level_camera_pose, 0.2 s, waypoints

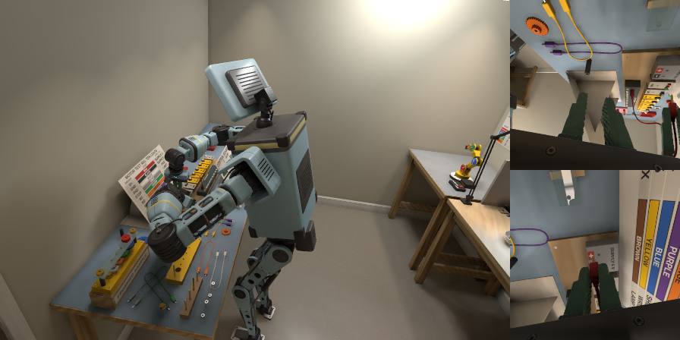R -332 835 1219, -2 98 20, -100 -3 4, 11. L -233 818 1087, 35 67 66, -86 -5 51, 21. Base. Camera 995, 4 49 87, 100 -8 0
R417709555498598520400497504011 L442704522535567566414495551021 B500500500

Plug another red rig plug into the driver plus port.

R416717557499596527400499500000
